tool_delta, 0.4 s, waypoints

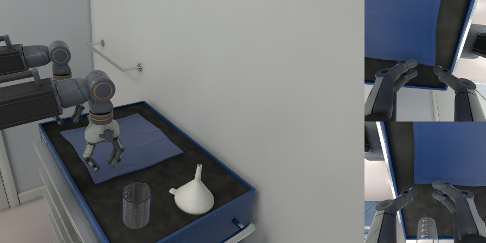R -174 541 658, 1 100 0, 76 0 64, 28, tips 0 -24 145, 12 22 146, -12 22 146. L -360 545 894, 0 100 0, -77 0 -64, 32, tips 0 25 145, 12 -24 146, -12 -24 146. Camera 603, 5 50 87, 99 -10 0

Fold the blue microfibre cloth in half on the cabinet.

R504500507500500507505t500498501i500503501m500503501 L501502506500500507501t500501500i500500500m500500500
